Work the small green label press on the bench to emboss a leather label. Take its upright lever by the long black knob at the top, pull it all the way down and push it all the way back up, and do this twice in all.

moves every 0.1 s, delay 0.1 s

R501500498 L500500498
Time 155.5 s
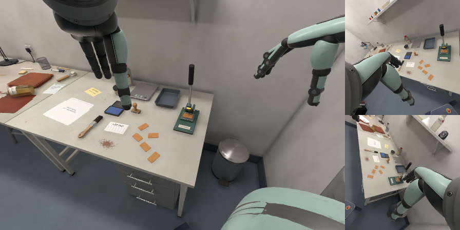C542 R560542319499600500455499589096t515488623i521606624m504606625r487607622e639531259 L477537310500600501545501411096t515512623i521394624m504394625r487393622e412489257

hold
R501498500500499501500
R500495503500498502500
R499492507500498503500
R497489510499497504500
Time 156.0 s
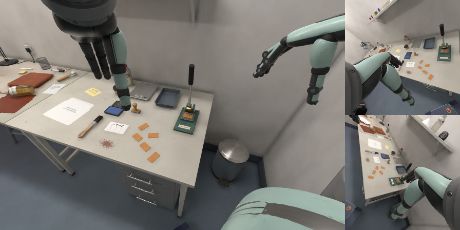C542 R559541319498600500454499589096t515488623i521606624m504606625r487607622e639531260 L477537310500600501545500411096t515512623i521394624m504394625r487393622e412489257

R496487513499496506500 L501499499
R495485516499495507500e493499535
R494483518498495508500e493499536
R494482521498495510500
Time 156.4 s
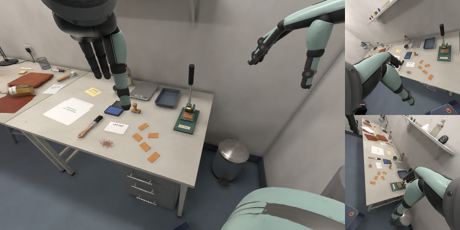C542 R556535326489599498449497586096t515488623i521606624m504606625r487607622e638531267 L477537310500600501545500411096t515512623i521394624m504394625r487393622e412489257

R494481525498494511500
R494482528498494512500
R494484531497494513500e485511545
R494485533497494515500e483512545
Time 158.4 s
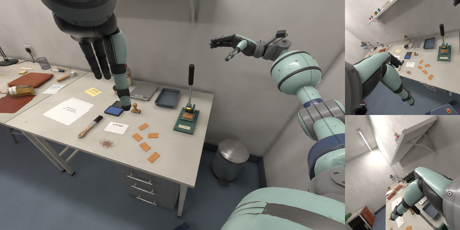C542 R550557407407524473467475591096t515488623i521606624m504606625r487607622e605571317 L477537310500600501545500411096t515512623i521394624m504394625r487393622e412489257

R502540508494505506500
R501534504494504505500
R500527502495504504500
R500520500497503503500
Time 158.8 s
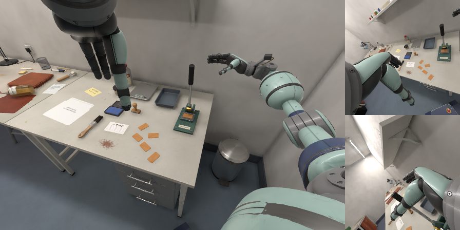C542 R551575412403512478476482595096t515488623i521606624m504606625r487607622e599579317 L477537310500600501545500411096t515512623i521394624m504394625r487393622e412489257

R501511498498502501500
R501505497
R501500497500500500500
R500499497
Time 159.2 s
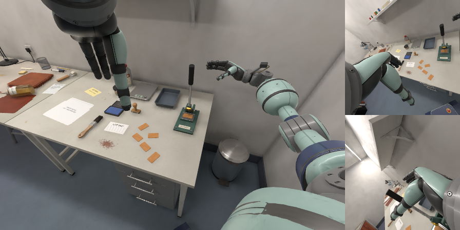C542 R551581413402509481479485597096t515488623i521606624m504606625r487607622e598582316 L477537310500600501545500411096t515512623i521394624m504394625r487393622e412489257

hold
hold
hold
hold
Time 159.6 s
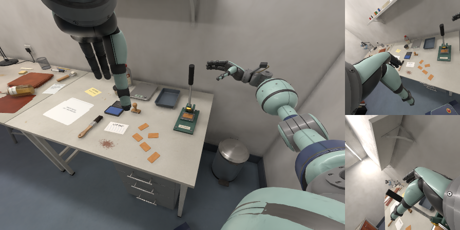C542 R551582413402509480479485597096t515488623i521606624m504606625r487607622e597582317 L477537310500600501545500411096t515512623i521394624m504394625r487393622e412489257

R501498495
hold
hold
R499499496
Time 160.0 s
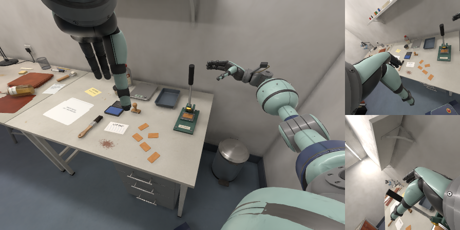C542 R551581413402509480479485597096t515488623i521606624m504606625r487607622e598582316 L477537310500600501545500411096t515512623i521394624m504394625r487393622e412489257

R492501499t500503501i500497501m500496500r500496500
R483504502t500506501i500494501m500493500r500493500
R474506504t500509501i500491501m500491500r500491500
R469506504t500505500m500495500r500495500
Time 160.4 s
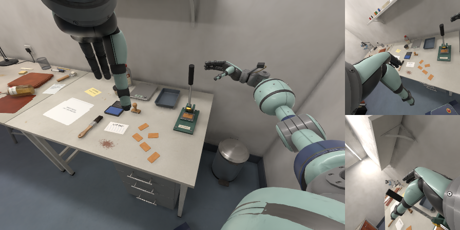C542 R547582414402509480479485596096t515491624i521602625m504603625r488603622e595583317 L477537310500600501545500411096t515512623i521394624m504394625r487393622e412489257

R467505501t500505500i500494500m500494500r500494500
R467505498t500506500i500495500m500494500r500494500
R470504496t500509500i500493500m500491500r500491500
R474502495t500510500i500491500m500490500r500491500e483502507
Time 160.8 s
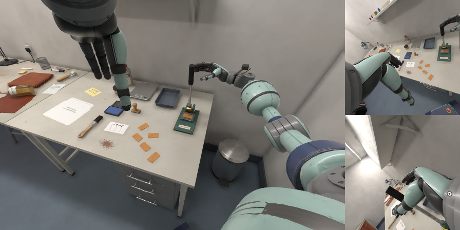C542 R532585416402509480479484596080t515499624i521593626m504594625r488594622e589586319 L477537310500600501545500411096t515512623i521394624m504394625r487393622e412489257

R479501494t500511500i500490500m500489500r500490500e485501507
R484501494t500511500i500489500m500489500r500489500e484501506
R487501495t500511500i500489500m500489500r500489500e484499507
R490500495t500510500i500489500m500489500r500489500
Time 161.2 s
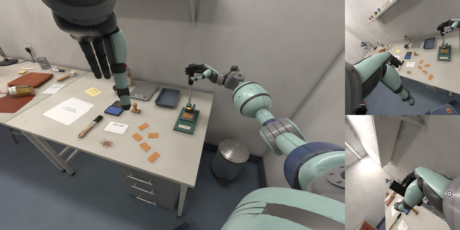C542 R522586415402509480479484596054t515512624i521582626m504581625r488582622e587589318 L477537310500600501545500411096t515512623i521394624m504394625r487393622e412489257

R493499496t500510500i500489500m500489500r500489500
R496499497t500502500i500494500m500495500r500495500
R498499497t500503500i500494500m500495500r500495500
R499499497t500503500i500494500m500495500r500495500
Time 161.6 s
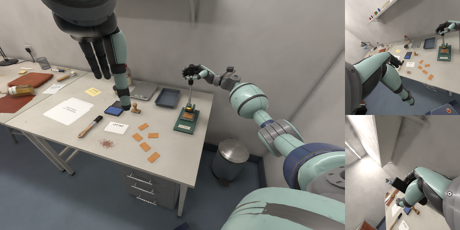C542 R518587414402509480479484596030t515523624i521568626m504569625r488569622e586589318 L477537310500600501545500411096t515512623i521394624m504394625r487393622e412489257

Rt500504500i500494500m500495500r500495500
R501499497t500505500i500494500m500495500r500495500
Rt500505500i500494500m500495500r500495500
Rt500505500i500494500m500495500r500495500
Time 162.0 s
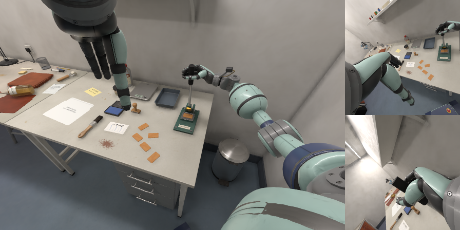C542 R518587414402509480479484596021t515526624i521562626m504563625r488564622e586590318 L477537310500600501545500411096t515512623i521394624m504394625r487393622e412489257

Rt500505500m500495500r500495500
R501499497t500505500
R498501490503500499500t500505500
R495505480508499498500t500505500i500499500m500498500r500498500
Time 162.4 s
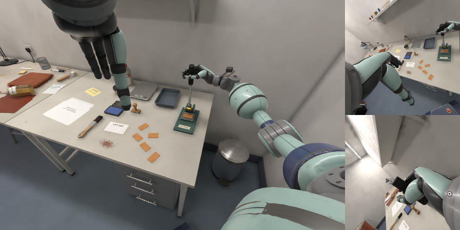C542 R518587414402509480479484596009t515532625i521556626m504557626r488558622e586590318 L477537310500600501545500411096t515512623i521394624m504394625r487393622e412489257

R491511469512499496500t500505500m500495500r500495500
R488516460515498494500t500505500m500495500r500495500
R488519458517498494500t500505500m500495500r500495500
R488523459518498494500t500505500i500498499
